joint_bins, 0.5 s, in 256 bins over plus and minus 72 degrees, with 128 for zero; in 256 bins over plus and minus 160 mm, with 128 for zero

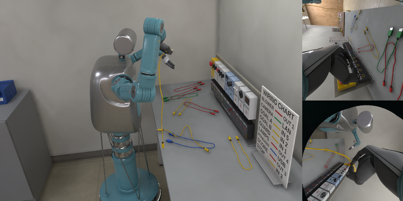R joints 130 67 -44 82 138 -114 -66, 325 -358 553, 62 25 -75, -37 93 0, 1, tips 18 35 106, 20 56 108, 7 45 62. L joints -2 68 32 124 103 -68 -79, 438 347 227, 67 0 -74, 0 100 -1, 11, tips 17 -28 106, 18 -66 108, 6 -44 75. Torso joints 273. Base. Camera 179 -1594 921, 3 90 -44, 99 -7 -9

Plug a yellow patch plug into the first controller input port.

128 128 128 128 128 128 128 0 128 128 128 128 128 128 128 128 128 128 128 128 128 128 128 128 31 128 128 128 128 128 128 128 128 128 128 151 164 128
